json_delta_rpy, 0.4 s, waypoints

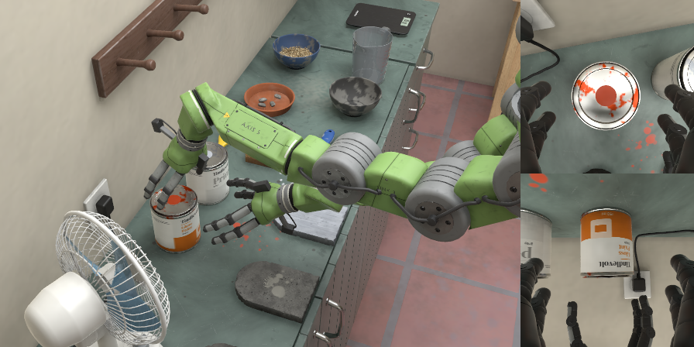R 646 42 122, 88 6 -47, -7 100 0, 126, tips 18 -74 147, 18 74 147, -18 74 147, -18 -74 147. L 759 50 179, 37 -8 -93, -22 -98 0, 117, tips 18 67 147, 18 -66 147, -18 -66 147, -18 66 147. Camera 197 976 1133, 28 -70 -66, -93 -36 0

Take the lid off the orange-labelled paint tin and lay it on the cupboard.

{"right": {"position": {"x": 62.9, "y": 3.7, "z": -32.7}, "rotation": {"roll": 0.0, "pitch": 0.1, "yaw": 0.0}, "thumb": {"thumb_x": 0.0, "thumb_y": 0.1, "thumb_z": 0.0}, "ring": {"ring_x": 0.0, "ring_y": 0.1, "ring_z": 0.0}}, "left": {"position": {"x": 18.7, "y": -2.3, "z": -34.1}, "thumb": {"thumb_x": 0.0, "thumb_y": 0.3, "thumb_z": 0.3}, "index": {"index_x": 0.0, "index_y": -0.4, "index_z": -0.1}, "middle": {"middle_x": 0.0, "middle_y": -0.4, "middle_z": -0.1}, "ring": {"ring_x": 0.0, "ring_y": 0.4, "ring_z": -0.1}}}
